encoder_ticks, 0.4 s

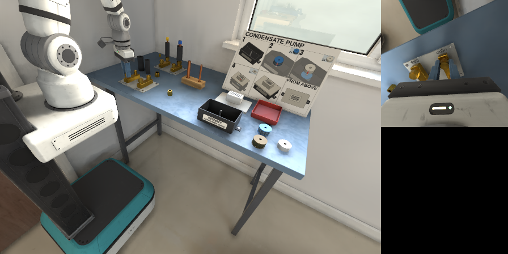R joints -11 14 145 0 21 26, 356 57 849, 0 0 -100, 27 96 0, 21. Torso joints 454. Camera -177 -624 1222, 67 36 -64, 54 -84 9
1925,2207,3697,2050,2289,2348,21,454

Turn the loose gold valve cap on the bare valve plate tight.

1927,2210,3698,2053,2286,2659,18,454
